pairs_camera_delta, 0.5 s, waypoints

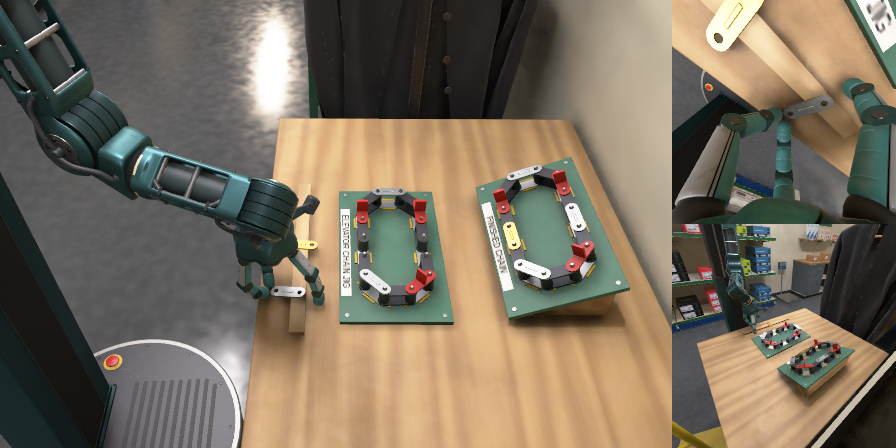R -105 98 945, -1 71 70, 24 69 -69, 53, tips 0 -12 152, 69 40 153, -11 6 152. Base. Camera 752, 1 -71 -70

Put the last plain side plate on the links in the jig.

position x=+15 y=+5 z=-1 rotation rx=-0.1 ry=+0.0 rz=+0.0 grip=+1 thumb thumb_x=+0 thumb_y=-2 thumb_z=+1 index index_x=+0 index_y=-1 index_z=+0 middle middle_x=+0 middle_y=+0 middle_z=+1
